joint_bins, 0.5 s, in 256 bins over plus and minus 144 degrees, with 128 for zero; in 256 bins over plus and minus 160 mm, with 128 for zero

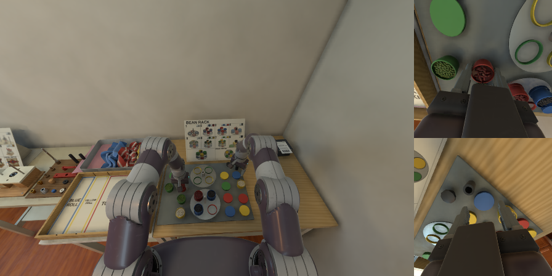R joints 2 64 11 68 0 37 36, 558 -210 66, 0 0 -100, -62 -79 0, 67. L joints -7 51 27 82 0 20 4, 470 136 40, 0 0 -100, -5 -100 0, 48. Torso joints 805. Base. Camera 27 -2 866, 72 -2 -69, -3 -100 0

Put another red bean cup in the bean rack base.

128 128 128 128 128 128 128 182 123 115 129 139 128 129 133 104 128 128 128 128
